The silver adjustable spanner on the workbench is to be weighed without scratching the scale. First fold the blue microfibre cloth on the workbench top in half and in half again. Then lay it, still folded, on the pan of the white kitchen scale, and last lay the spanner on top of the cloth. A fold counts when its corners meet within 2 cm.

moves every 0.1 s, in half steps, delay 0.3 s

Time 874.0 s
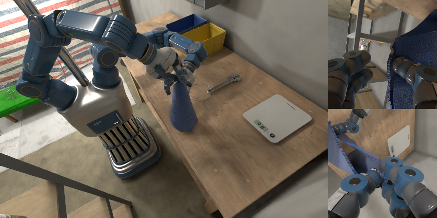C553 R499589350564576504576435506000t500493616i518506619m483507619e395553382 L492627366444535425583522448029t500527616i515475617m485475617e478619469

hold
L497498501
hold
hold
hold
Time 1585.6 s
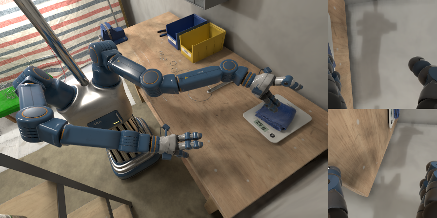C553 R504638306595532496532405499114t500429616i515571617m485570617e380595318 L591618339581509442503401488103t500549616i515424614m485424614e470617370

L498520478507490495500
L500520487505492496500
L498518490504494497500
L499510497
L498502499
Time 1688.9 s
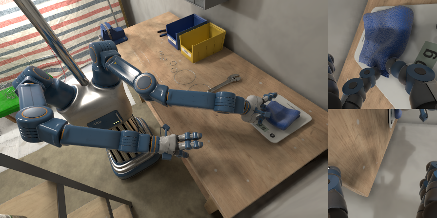C553 R504638306595532496532405499114t500429616i515571617m485570617e380595318 L583645344582556509463565433038t500516616i515424615m485487619e466614366

L502500501505514507500
L500500500504510505500
hold
hold
L501498503
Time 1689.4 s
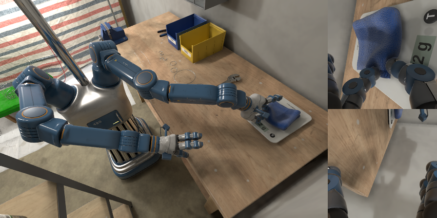C553 R504638306595532496532405499114t500429616i515571617m485570617e380595318 L584645343579562499448566445038t500516616i515424615m485487619e467611367

hold
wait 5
Lm500494501
hold
hold
Lm500494501
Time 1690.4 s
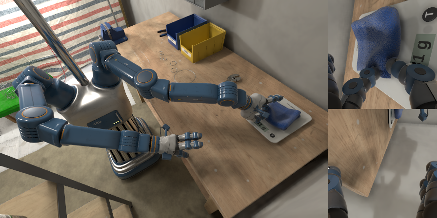C553 R504638306595532496532405499114t500429616i515571617m485570617e380595318 L584645343578562499447566446039t500516616i515424615m485486619e467610367

Lm500494500
Lm500494500
Lm500494500
Lm500494500
Lm500494500
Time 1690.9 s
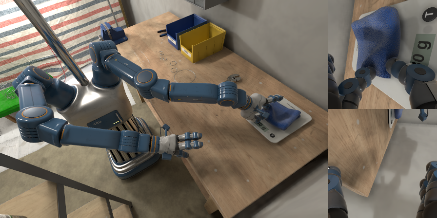C553 R504638306595532496532405499114t500429616i515571617m485570617e380595318 L584645343578562499447566446042t500516616i515424615m485478620e467610367

Lm500494500
Lm500495499
Lm500495499
Lm500496499
L500500500496502503500m500498499
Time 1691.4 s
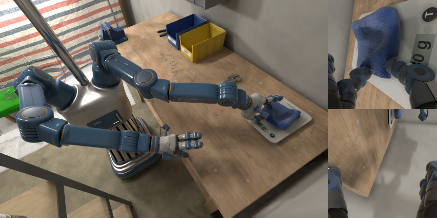C553 R504638306595532496532405499114t500429616i515571617m485570617e380595318 L584645343578562499447566446046t500516616i515424615m485471620e467610367

L499500502493502505500m500500499
L500500504485502510500
L501502503479504514500m500500499
L503502504475506516500
L501502503474506516500
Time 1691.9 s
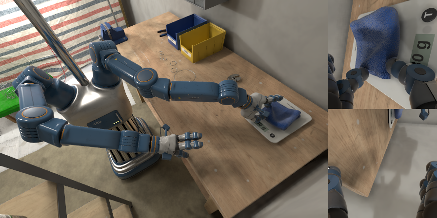C553 R504638306595532496532405499114t500429616i515571617m485570617e380595318 L584645343576565494444560443047t500516616i515424615m485469618e468609368

L502500501477506513500
L501502503484504509500
L501500503490502506500
hold
hold
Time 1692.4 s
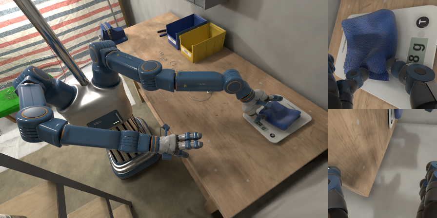C553 R504638306595532496532405499114t500429616i515571617m485570617e380595318 L584646344566571477435540436047t500516616i515424615m485468617e473604373

hold
L500500500
hold
hold
hold
hold
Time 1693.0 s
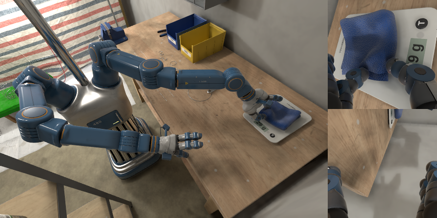C553 R504638306595532496532405499114t500429616i515571617m485570617e380595318 L584646344565571475434538435047t500516616i515424615m485468617e473604374

Lm500492500
Lm500491501
hold
Lm500491500
Lm500492500
Lm500493499
hold
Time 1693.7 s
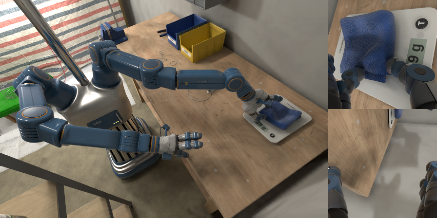C553 R504638306595532496532405499114t500429616i515571617m485570617e380595318 L584646344566571475434538435051t500516616i515424615m485460618e473604374

hold
hold
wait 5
L499500502496502503500
L499500502493504505500
L501500503487506507500
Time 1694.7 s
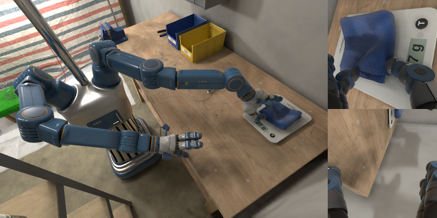C553 R504638306595532496532405499114t500429616i515571617m485570617e380595318 L584646344566571475434538435055t500516616i515424615m485453617e473604374

L500500500485506508500
L500500500487506507500
L502500501490506506500
hold
hold
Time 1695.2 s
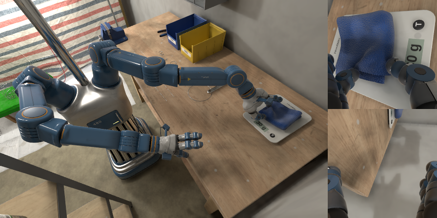C553 R504638306595532496532405499114t500429616i515571617m485570617e380595318 L585647344560572466429528435055t500516616i515424615m485453617e476602378

hold
hold
hold
hold
hold
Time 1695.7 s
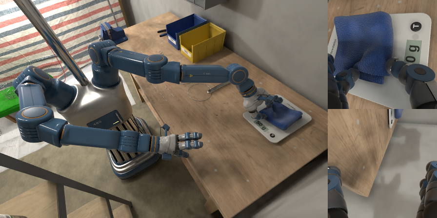C553 R504638306595532496532405499114t500429616i515571617m485570617e380595318 L585647344558572462428525436055t500516616i515424615m485453617e477602379

hold
L499498502
L497492501
L496486500
L496482500
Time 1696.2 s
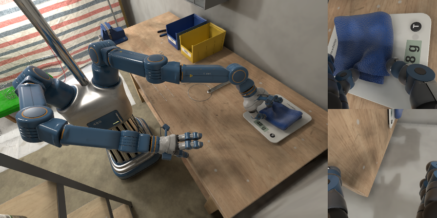C553 R504638306595532496532405499114t500429616i515571617m485570617e380595318 L585647344558572462428525436055t500516616i515424615m485453617e477602379

L496480503
L495476504
L496476503
hold
hold
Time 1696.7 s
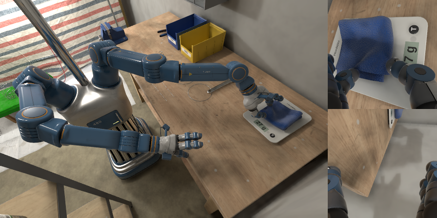C553 R504638306595532496532405499114t500429616i515571617m485570617e380595318 L584643345558572462428525436055t500516616i515424615m485453617e476599377

L499500502
hold
hold
L500506500
L503510499
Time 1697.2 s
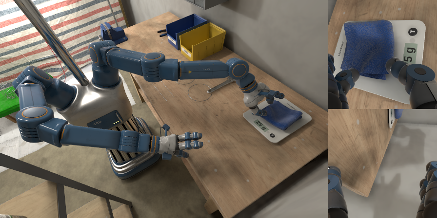C553 R504638306595532496532405499114t500429616i515571617m485570617e380595318 L584640345558572462428525436055t500516616i515424615m485453617e475598377

L500498500
L498482504
L495474504
L495476506
L496484503
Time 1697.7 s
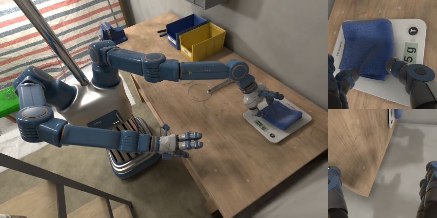C553 R504638306595532496532405499114t500429616i515571617m485570617e380595318 L584641345558572462428525436055t500516616i515424615m485453617e476598377

hold
hold
hold
hold
hold
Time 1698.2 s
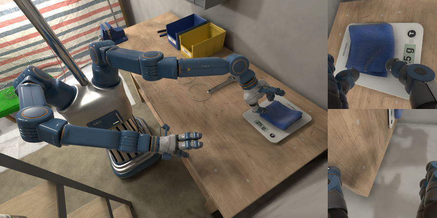C553 R504638306595532496532405499114t500429616i515571617m485570617e380595318 L583637345558572462428525436055t500516616i515424615m485453617e475596376

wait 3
L487482507t500511500i500510503m500505500
L475466514497498501500i500516503m500511500
L471460516491490504500i500516502m500512500
L477470517482482509500i500513500m500512500
L487482516477478510500i500511500m500512500
L493492512477478510500i500511500m500511500
L497496510477478510500i500512500m500505500
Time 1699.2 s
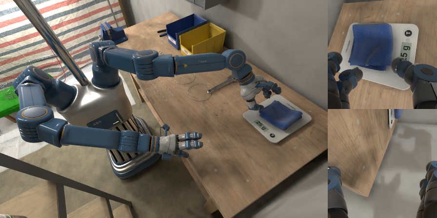C553 R504638306595532496532405499114t500429616i515571617m485570617e380595318 L578630348559571462430520431053t500526616i515439618m485462617e469588371

L498496508476476512500i500512500m500505500
L499498511476476512500i500512500
L499498511475476509500i500512500
L497496510475476509500i500512500
L497496510476478512500i500512500
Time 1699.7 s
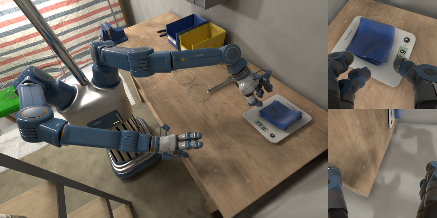C553 R504638306595532496532405499114t500429616i515571617m485570617e380595318 L577628351560568458447495416041t500527616i515454618m485472618e467585370

L497498510476478512500i500513500
L499498511477476510500t500497499i500501499m500503499
L500496509477476510500t500500499i500502500m500501500
L497496510477476510500t500499500i500502500
L497498510475476509500t500501500i500505500m500499500
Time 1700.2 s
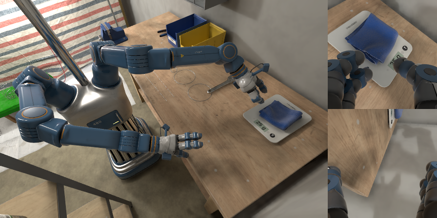C553 R504638306595532496532405499114t500429616i515571617m485570617e380595318 L577628354563564456468470410032t500527616i515470618m485474618e466581370

L497498510474478511500
L499496511476478512500e496494500
L499496511477476510500
L498498508477476510500
L497496510474476511500
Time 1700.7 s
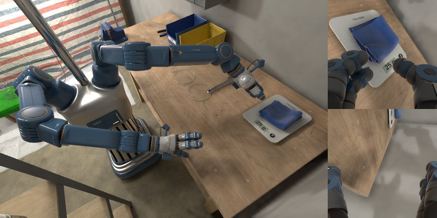C553 R504638306595532496532405499114t500429616i515571617m485570617e380595318 L576628356566561456492447415030t500527616i515473617m485475617e465578371

L499498511474476511500
L499498511477476510500
L498496508477478510500
L497496510477478510500
L499496511475476509500
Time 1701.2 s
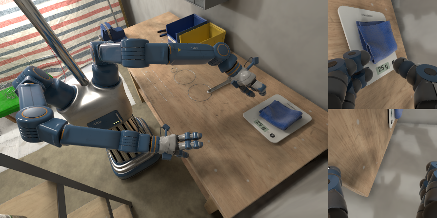C553 R504638306595532496532405499114t500429616i515571617m485570617e380595318 L576627359570557458516429431030t500527616i515474617m485474617e464575371

L497498510474476511500
L498500508476478512500
L502498510476478512500
L503500508474478511500
L503500508474478511500
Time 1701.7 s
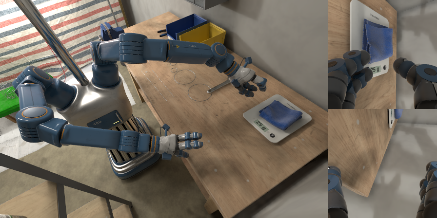C553 R504638306595532496532405499114t500429616i515571617m485570617e380595318 L575627361574555460537418455030t500527616i515474617m485474617e463572372

L503502506474480511500
L506502505472480510500
L510504503471482512500
L510504503471482512500
L511504506472482510500
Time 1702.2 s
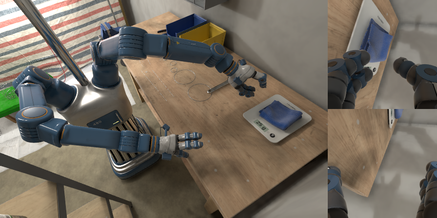C553 R504638306595532496532405499114t500429616i515571617m485570617e380595318 L576627363576553462552416485030t500527616i515474617m485474617e464569375

L511504501471484512500
L511506501471484512500
L512506504469484511500
L512504504470484509500
L511504501472484510500
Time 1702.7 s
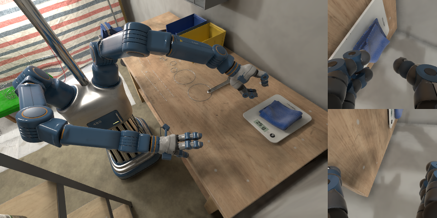C553 R504638306595532496532405499114t500429616i515571617m485570617e380595318 L579628363576551460561423517030t500527616i515474617m485474617e468569380

L511506501471482512500
L512506502471482512500
L512506504471484512500
L511506501469484511500
L511506501469484511500
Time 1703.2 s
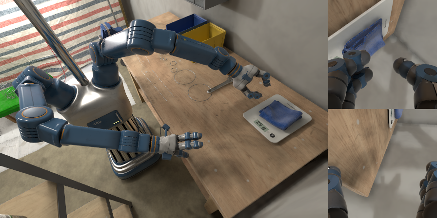C553 R504638306595532496532405499114t500429616i515571617m485570617e380595318 L583630364578548459563438547030t500527616i515474617m485474617e471570383

L511506501471484512500
L512506504472482510500
L512504504472482510500e508512502
L511506501471484512500e507512504
L511506501469484511500e511510510
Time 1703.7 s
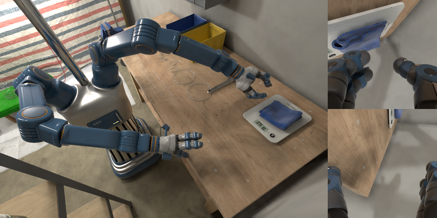C553 R504638306595532496532405499114t500429616i515571617m485570617e380595318 L586632364579545458559462571030t500527616i515474617m485474617e474572387

L512510504469484511500e511510513
L510514503472484510500e511512510
L508524502480486508500
L504534500486492506500
L502538501492496503500
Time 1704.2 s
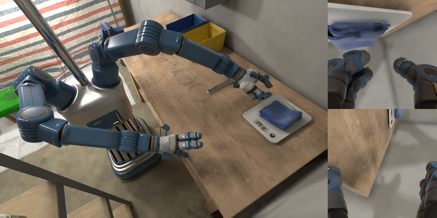C553 R504638306595532496532405499114t500429616i515571617m485570617e380595318 L589635365581542459549490587030t500527616i515474617m485474617e477575389

L502534501
L500518500500500500500
hold
hold
hold
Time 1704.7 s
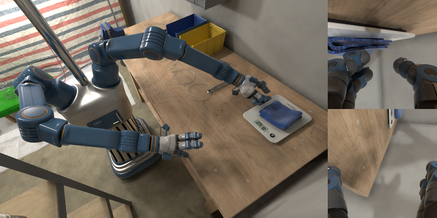C553 R504638306595532496532405499114t500429616i515571617m485570617e380595318 L590643364582541460544500590030t500527616i515474617m485474617e479582389

L501500503500508500500
L503500506500516500500
L505500512500524500500
L505500512500530500500
L505500512500532500500
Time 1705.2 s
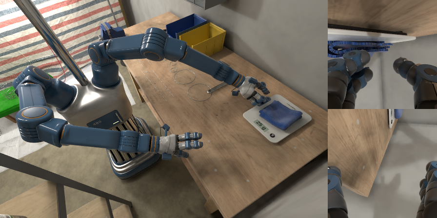C553 R504638306595532496532405499114t500429616i515571617m485570617e380595318 L590644365580541457547500588030t500527616i515474617m485474617e481582391

L507500513500534500500
L507500513500534500500
L504502514500530500500
L502500510498522499500
L502500505498516499500
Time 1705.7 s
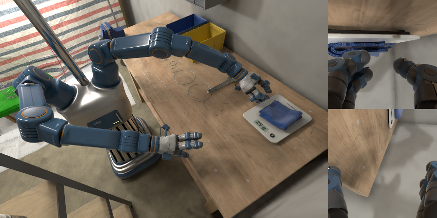C553 R504638306595532496532405499114t500429616i515571617m485570617e380595318 L592644368565541436570499571030t500527616i515474617m485474617e487591403

hold
L499500502500502500500
hold
hold
L502476501
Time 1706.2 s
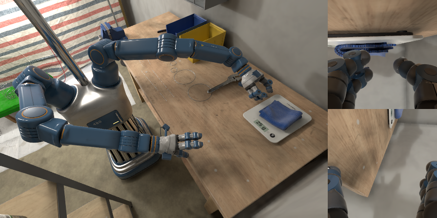C553 R504638306595532496532405499114t500429616i515571617m485570617e380595318 L593645370554541427580500560030t500527616i515474617m485474617e489599409

L500454500503500499500
L492448498511504492500
L484456496521508486500
L481470497525508482500
L482482495528508481500
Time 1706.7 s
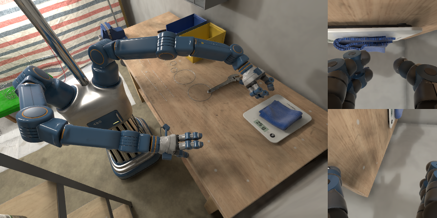C553 R504638306595532496532405499114t500429616i515571617m485570617e380595318 L593638370555542427580498559030t500527616i515474617m485474617e488592407

L482490495528508481500
L480492494528510481500
L480492496531508480500
L480490496529508479500
L480492496528510481500
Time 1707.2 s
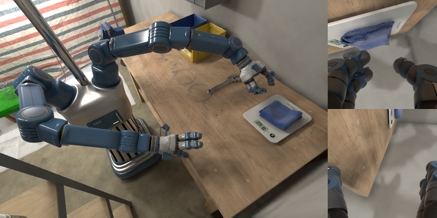C553 R504638306595532496532405499114t500429616i515571617m485570617e380595318 L588632368557549434582470549030t500527616i515474617m485474617e483580400

L482492495528508481500
L480492494531508480500
L479490493531510480500
L480492496528510481500
L481492497528508481500
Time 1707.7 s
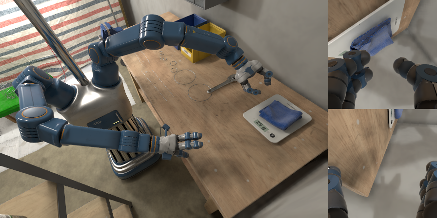C553 R504638306595532496532405499114t500429616i515571617m485570617e380595318 L583630367562555444577444530030t500527616i515474617m485474617e477570393

L481492497528508481500
L480492494528508481500
L482494495528508481500
L485494494528510481500e473492470
L488494493530510482500
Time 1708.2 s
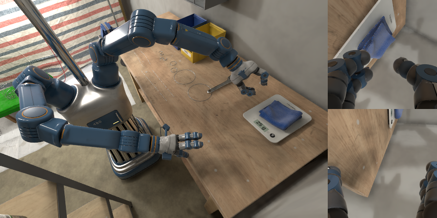C553 R504638306595532496532405499114t500429616i515571617m485570617e380595318 L577628366568557453566425505030t500527616i515474617m485474617e470564387

L489496490530512482500
L494498490529512484500
L499500493531512485500
L503502490530514486500
L507502488529514488500
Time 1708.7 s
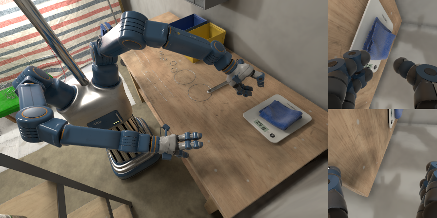C553 R504638306595532496532405499114t500429616i515571617m485570617e380595318 L574627363574556462551417477030t500527616i515474617m485474617e464563380

L509502487531516489500
L512504486531516489500
L514506487531516489500
L515504488531516489500
L514504487530516491500
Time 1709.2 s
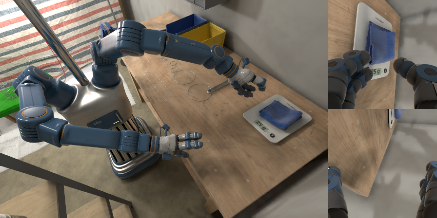C553 R504638306595532496532405499114t500429616i515571617m485570617e380595318 L576627360575557468536423447030t500527616i515474617m485474617e463568375

L512504486530516491500
L514504487531516489500
L514506487531516489500
L514504487531516489500
L514504487530516491500
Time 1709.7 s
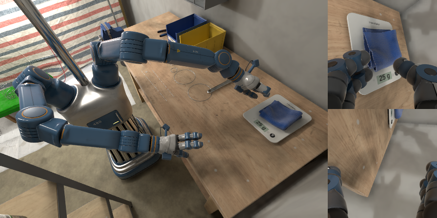C553 R504638306595532496532405499114t500429616i515571617m485570617e380595318 L579629356576559473519439423030t500527616i515474617m485474617e464575372

L514504487530516491500
L514504487531516489500
L514504487531516489500
L514506487530516491500
L514506487530516491500
